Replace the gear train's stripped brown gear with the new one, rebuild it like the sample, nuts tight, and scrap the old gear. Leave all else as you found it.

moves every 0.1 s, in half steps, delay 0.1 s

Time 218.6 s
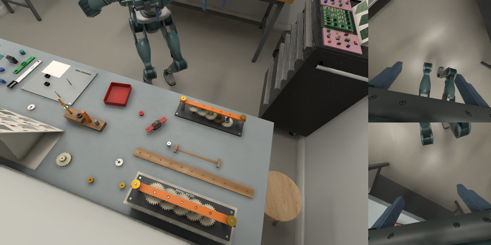C560 R455652496500600499591501542110e388631490 L547638515500600499410500457110e574617577

hold
B502500499
B506502497
B513504495
B519506493
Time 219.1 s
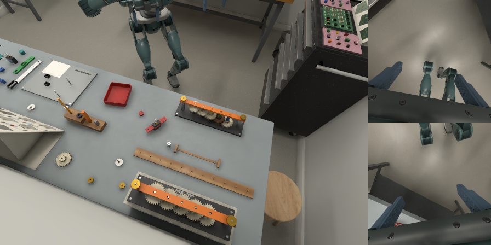C560 R455652496500600499591501542110e388631489 L547638514500600499409500458110e575617576

B526507490
B532509487
B538510485
B543512483
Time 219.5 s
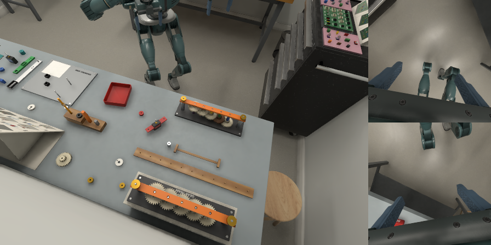C560 R460652486500600499592501539110e392631483 L553638501500600499408500461110e581616564

B548513481
B552514478
B556515477
B561516476
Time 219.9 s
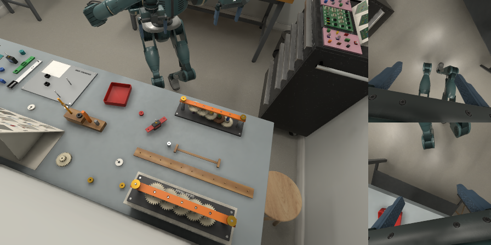C560 R468652469500600499594501533110e399631470 L561638479500600499406500466110e592617541

B564517474
B567518473
B569518472
B570518472
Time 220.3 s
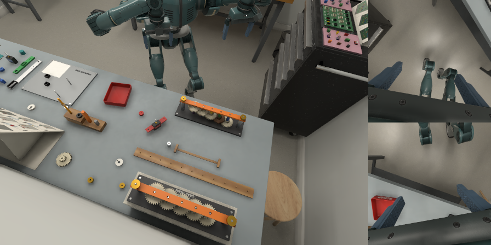C560 R476652446500600499597501526110e408631453 L570638448500600499403500474110e605617509

B570518472
B570519472
B571519471
B571518471
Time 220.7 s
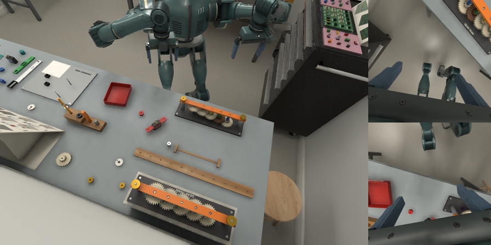C560 R482652420499600499598501517110e415631433 L576638414500600499402500482110e617617472

B569518472
B566518474
B563517475
B561516475
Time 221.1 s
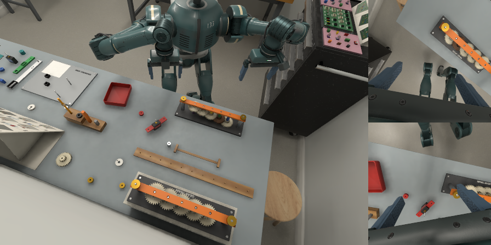C560 R487652395499600499600501509110e421631413 L580638381500600499400500490110e625617435

B557515476
B553514479
B548513481
B544512483
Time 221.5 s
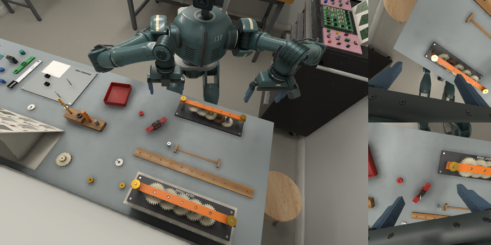C560 R489652373499600500600501502110e424631396 L581638354500600499400500497110e629617403

B538511484
B532509487
B526507489
B520505492
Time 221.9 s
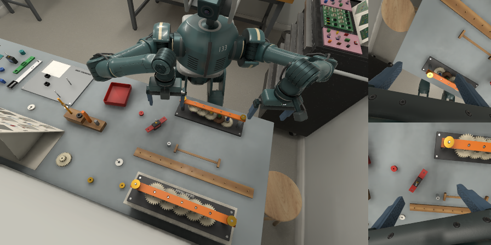C560 R489652360499600500600501498110e426631384 L580638336500600499400500502110e631617382

B513504495
B507502497
hold
hold
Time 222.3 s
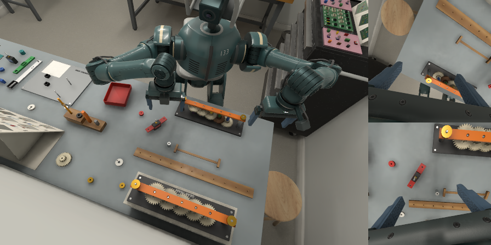C560 R489652355499600500600501496110e426631380 L580638330500600499400500503110e632617373

hold
hold
hold
hold
R508504512500532500460e491470516 L496518522500486500460e514490514
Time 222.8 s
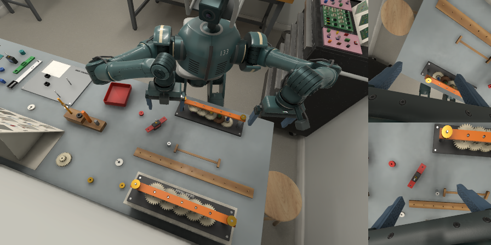C560 R489652355499600500600501496110e426631380 L580638330500600499400500503110e631617373

R514508524500566500460e486438533 L489538545500470500460e532484529
R520510534500590500460e489422541 L488552565500460500460e539478541
R524512539500600500460e497440531 L488560573500454500460e538482542
R527514540500606500460e502462518 L487566578500450500460e534498533
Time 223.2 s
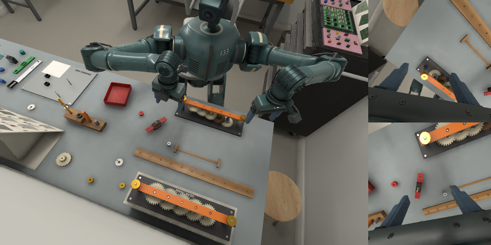C560 R493654361499600500585501448082e424620385 L578646341500600499402500480081e637613379

R527516540500608500462e507472510 L485564579501452502463e530508523
R528514542499608498500e510472508 L487556571501456502500
R528514542499608498500e510470508 L492546556501464502500
R525514541502608499500e511468509 L495526532500480500500
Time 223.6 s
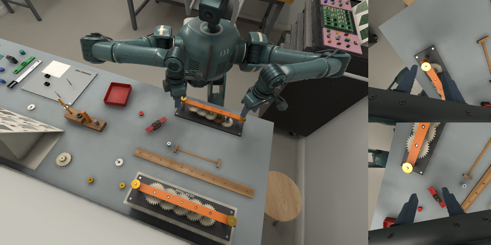C560 R499657369499600500523500403046e426612388 L575659357501600498414500449045e643614384

R523514542502608499500e513472508 L498510511
R523514542500608500500e513476506
R524512539500606500500e517470508
R523512535500596500500
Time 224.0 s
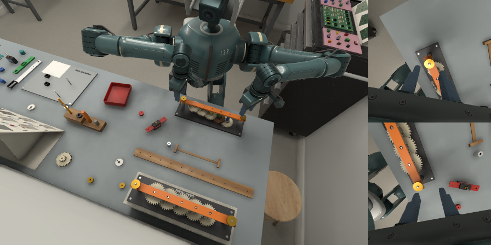C560 R503660376500600501454501411040e428606390 L575662360501600498417500444040e644614385

R518510531500580500500
R509506518500546500500
R503500505500516500500
hold
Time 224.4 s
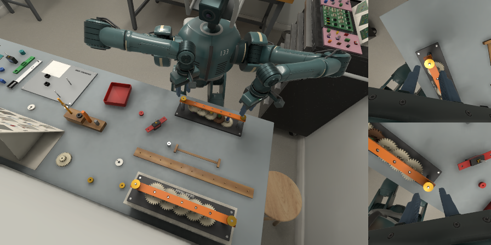C560 R506662382500600501413500450040e432600392 L575662360501600499417500444040e644614385

hold
R500508500499530498496 L502508499500524500496
R502518499499564498500e505484511 L503516498500550500500
R504522499500588500500e511476512 L503524498500570500500
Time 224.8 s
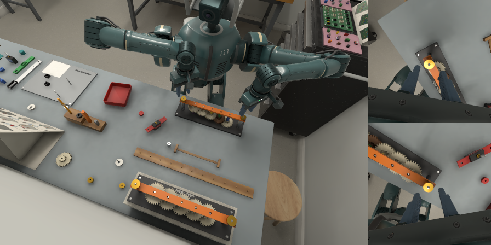C560 R506663382501600500407501464036e432600392 L575663360501600499411500454040e644615385

R504524499502598499500e516472513 L503526498500580500506
R503524501500596500500e514474514 L502526499500574500500
R502524499500586500500e517478511 L502526499500558500500
R503530501500554500500 L502528499500532500500
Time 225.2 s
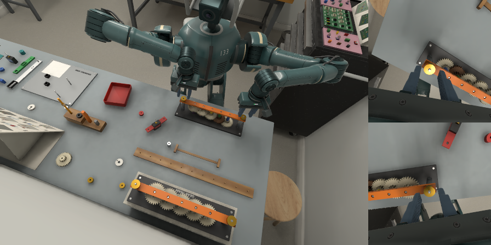C560 R506668382501600500405501532036e435594395 L575668359500600499400500507036e645620383

R503532501500522500500 L499528498500512500500
R501522502500506500500 L497518499
R500508500500502500464 L500506500500500500464
hold
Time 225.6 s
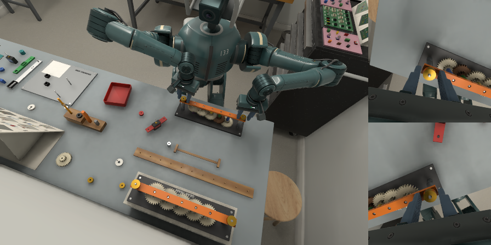C560 R507674382501600500412501548036e437593394 L575673358500600499401500516036e646623383

hold
hold
L500500500
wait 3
R502500499499450498500 L500500500500450500500
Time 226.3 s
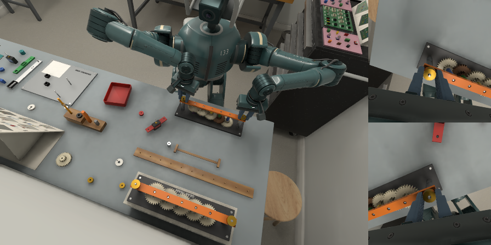C560 R506674383501600500413500548024e437593394 L575673358499600499401500516024e646623383

R500500500499400498500 L501502502500400500500e499486506
R499500498499380498500 L501502502500382500500
R499500498500380500500e486536478 L501500502501382502500e500482507
R499500498502382499500 L501502502501380502500
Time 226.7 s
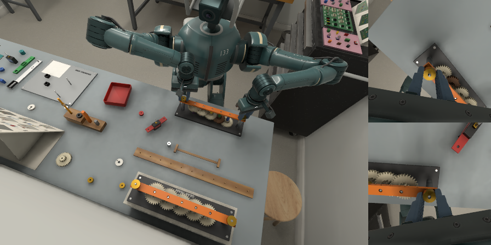C560 R507674382500600500400500493024e435599390 L576673359500600498408500460024e646621383

R500500500502382499500e488532482 L499502503500380500500
R500500500500380500500 L499502503500380500500
R500500500501380497500 L499502503500380500500e498480508
R502500499502380499500 L499502503500382500500
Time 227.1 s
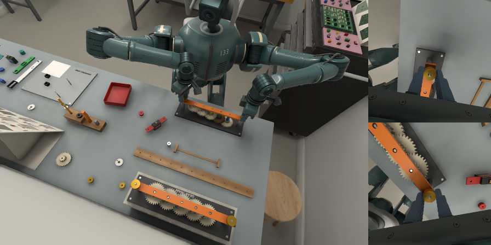C560 R507674382499600501442500418024e433606386 L576673360501600499474500404024e645617385

R501500497500380500500e496528486 L499502503500382500500e497480509
R501500497500382500500 L499502503500380500500
R501500497500382500500 L499502503500380500500
R500500500500382500500e497528485 L499502503500382500500e497478509
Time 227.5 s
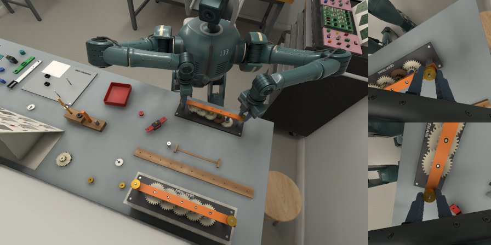C560 R507674383499600500527501404024e432613382 L575673362501600500558500419024e644613387

R500500500500380500500 L499502503500382500500
R500500500500380500500e499526488 L499502503500380500500
R499500498500380500500 L499502503500380500500e492476510
R499500498500380500500 L499502503500382500500
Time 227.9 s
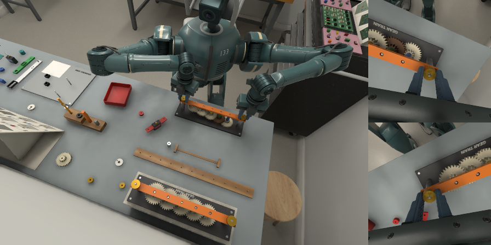C560 R507673383499600499592501460024e432619379 L573673362500600501600500493024e643608388

R500500500501382502500 L499502503500382500500
R500500500501382502500e503524491 L499504503500380500500e489472512
R500500500500382500500 L499504503501380502500
R500500500500380500500 L500502500501382502500
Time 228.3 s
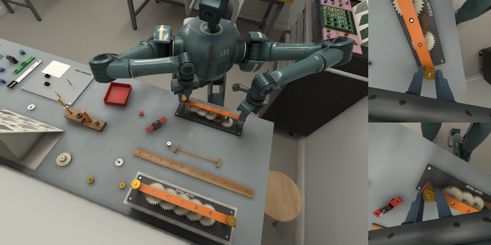C560 R507673383499600499594501535024e432625377 L572673361500600500576500565024e641603391

R497500499500388500514e503522491 L500502500503390501514e483470511
R497500499500430500508 L501502502502430499508
R499500498500474500500 L500502500500474500500
L500500500500496500500
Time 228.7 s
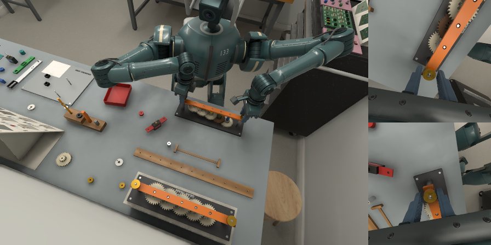C560 R506673383500600499535501594032e433629375 L573673359499600500502500600032e638597393

hold
hold
hold
hold
R501500502500548500500 L500500500500548500500
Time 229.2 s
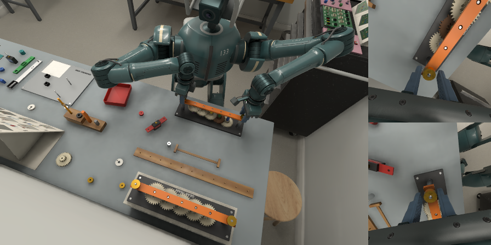C560 R506673383500600499534501594032e433629375 L573673359499600500500500600032e638597393

R498500501500594500500 L500500500500596500500
R498500501500612500500e496472512 L502502499500616500500
R500500500500614500500 L502502499500616500500
R501500502500614500500 L500500500500616500500e509524489
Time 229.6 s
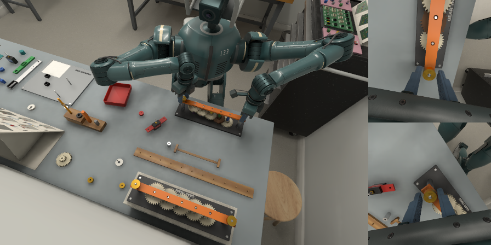C560 R506673383500600499578501563032e432626376 L572673360499600501553500585032e641602391

R501500502500616500500 L500500500500616500500
R500500500500616500500e499470513 L502500499500616500500
R500500500500614500500 L502500499500616500500
R500500500500614500500 L500500500500616500500e504518492
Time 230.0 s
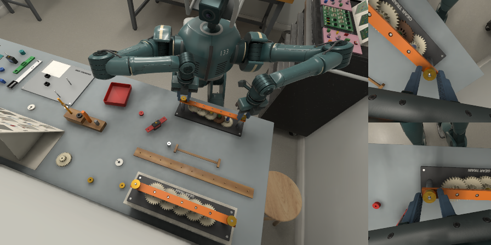C560 R507673384499600499600501493032e432620378 L573673361500600501597500525032e643608389

R500500500499614498500 L500500500500618500500
R498500501499614498500e497472517 L500500500500616500500
R500500500500614500500 L500500500500616500500
R502500499500614500500e503470515 L500500500500616500500e506514494
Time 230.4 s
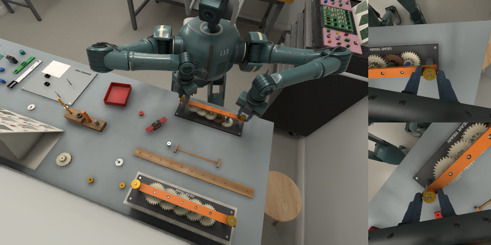C560 R508673383499600500561501421032e432615381 L574673362501600501582500442032e644612387

R502500499500614500500 L500500500500616500500
R501498502500616500500e502468518 L500500500500618500500
R500498500500614500500 L500500500500618500500
R500500500500614500500 L500500500500616500500e504516495
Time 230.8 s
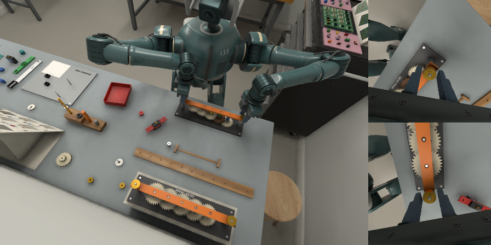C560 R508673382500600501470501405032e433608384 L575673361501600500499500400032e645616385

R500500500500614500500 L500500500500616500500
R500500500500616500500e507464522 L500500500500618500500
R500500500500614500500 L500502500500616500500
R500500500498614501500 L500500500500616500500e502512496
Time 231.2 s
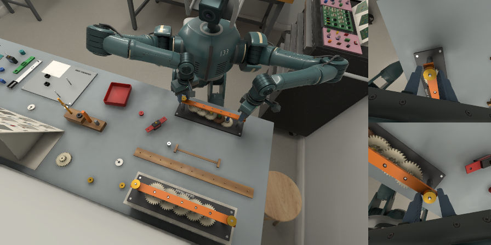C560 R507673382501600501408501460032e434602388 L576673360500600499423499437032e646620384

R500498500500614500500 L500500500502616499500
R498498501500614500500e513464527 L500500500500616500500
R500500500500614500500 L500500500500616500500
R500500500500614500500 L500500500500618500500e499510496
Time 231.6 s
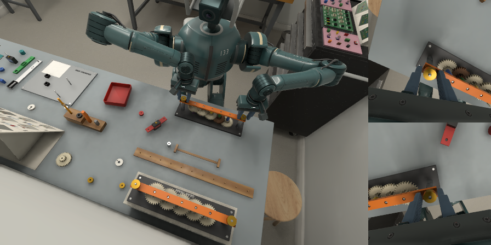C560 R506673382501600500410501543032e436594393 L575673359499600499402499518032e646623383

R500498500500606500468 L499500498500608500468
R500498500500568500500 L500498500500568500500
R500500500 L500500500
R500500500500504500500 L500500500499504498500
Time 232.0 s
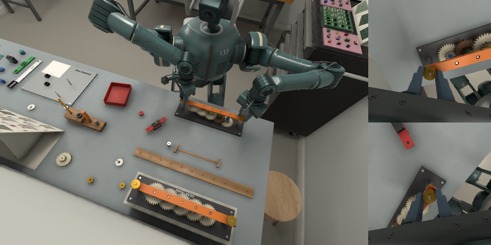C560 R506673383501600499459501591026e440588399 L574673358499600500438499578025e646626382

R500500500500492500500 L500500500500492500500
R502500499500450500500 L500500500500450500500
R501500497500404500500e484528477 L500500500500406500500e499486506
R501502497500384500500 L500500500500384500500
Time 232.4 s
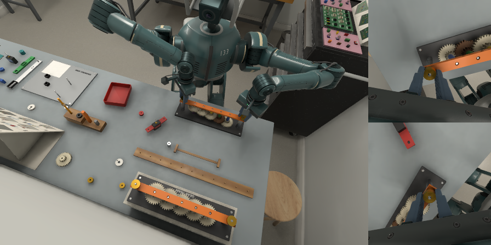C560 R506673383501600499455501589025e439589397 L574673358499600500434500575023e646625382

R501502497500380500500 L500500500500380500500
R499502498500380500500 L500500500500380500500e500482507
R500502500500378500500 L500500500500380500500
R499502498500378500500e489534476 L500500500500380500500
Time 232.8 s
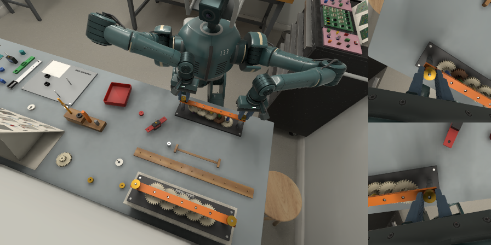C560 R507673382501600500401501515025e435597392 L575673359500600499401500489023e646622383

R499502498500380500500 L500500500500380500500
R499502498500380500500 L500500500500380500500e497482507
R499502498500378500500 L500500500500380500500
R499502498500380500500e493532483 L502502499500380500500e498482508
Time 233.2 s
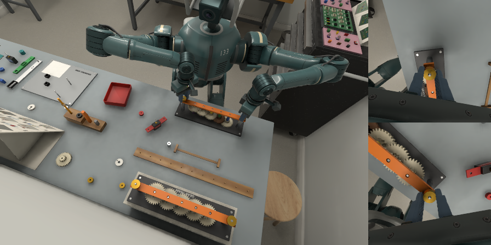C560 R507673382500600501426501432025e433604387 L576673360501600499446500416023e645618384

R499502498500380500500 L502502499500380500500
R499502498500380500500 L502502499500380500500e497480509
R499502498500380500500e497530485 L502500499500380500500
R499502498500378500500 L502502499500380500500
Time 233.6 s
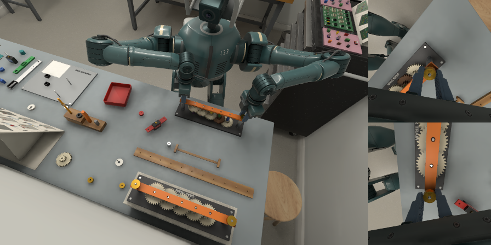C560 R508673383500600501495501400025e432611383 L575673361501600500520500402023e645614386

R499502498500378500500 L500502500500380500500
R499502498500378500500e498528487 L502502499500380500500e494480509
R499502498500380500500 L502502499500380500500
R499502498500380500500 L502500499500380500500
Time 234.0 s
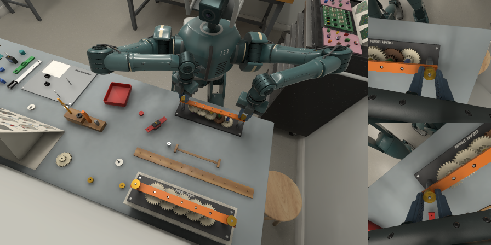C560 R508673384499600500582501442025e432618380 L574673361501600501593500464023e644610388

R499502498500380500500e499528488 L500500500500380500500e491476511
R499502498500378500500 L500500500500380500500
R501502497500380500500e502526489 L500500500500380500500
R501500497500380500500 L500500500500380500500
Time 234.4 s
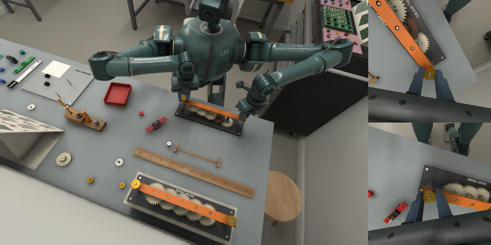C560 R507673384499600500596501527025e432624377 L573673361500600501586500550023e642605390

R501500497500380500500 L500500500500380500500e487470513
R501502497500378500500 L500500500500380500500
R502502499500386500515e503524491 L502500499500388500514
R502502499500430500507 L502500499500430500509
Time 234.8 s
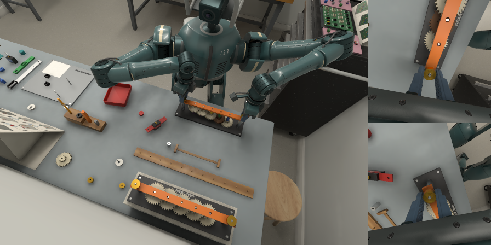C560 R506673383500600499539501592025e433630375 L573673359499600500515500599023e639599392

R500502500500474500500
hold
L500500500500500500500
hold
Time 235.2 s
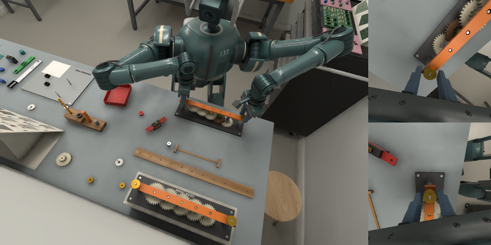C560 R506673383500600499509501600032e433631374 L573673359499600500483500599032e638597393

hold
R500500500500550500500 L500500500500550500500e507508496
R500500500500598500500 L500500500500600500500
R500500500500616500500 L498502501500618500500
R500500500500620500500e496468512 L498502501500618500500
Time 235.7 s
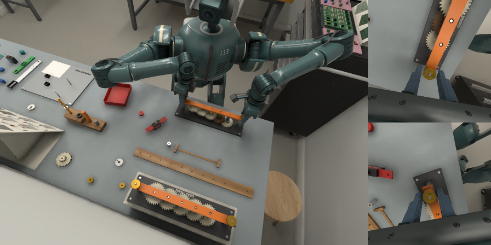C560 R506673383500600499552501585032e433629375 L573673359499600500530500595032e639600392

R500500500500620500500 L500500500500620500500
R500498500500620500500 L500500500500620500500e511522491
R499500498500620500500 L500500500500620500500
R500500500500620500500e498474511 L500500500500620500500
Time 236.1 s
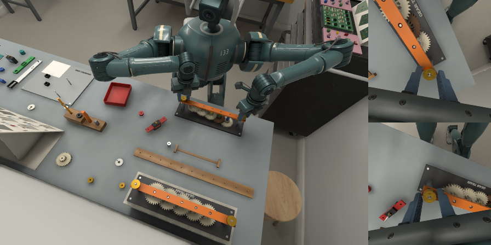C560 R507673384499600499599501513032e432623377 L573673361500600501593500537032e642606389

R500500500500620500500 L501502502500620500500
R500500500499620498500e497470517 L502502499500620500500e507520493
R500500500499620498500 L500500500500620500500
R498498501500618500500 L500498500500618500500
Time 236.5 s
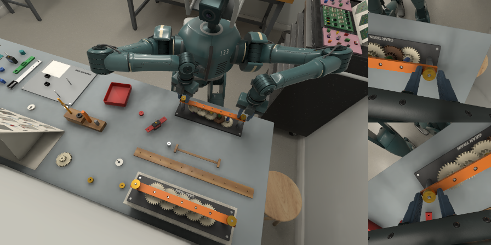C560 R508673383499600500580501440032e432617380 L574673362501600501592500461032e644611387

R500500500500618500500e501470516 L500500500500618500500e504518492
R502500499500620500500 L499500498500620500500
R500500500500620500500 L499500498500620500500
R500500500500620500500e505468518 L499500498500620500500e503516493
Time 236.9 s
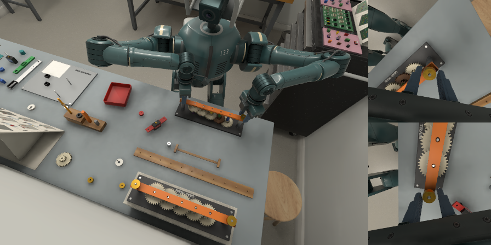C560 R508673382500600501492501400032e432611383 L575673361501600500517500401032e645615386

R500500500500618500500 L500500500500620500500
R501498502500620500500 L498500501500620500500e501512494
R500500500500620500500 L500502500500618500500
R500500500500620500500e508464523 L500502500500620500500
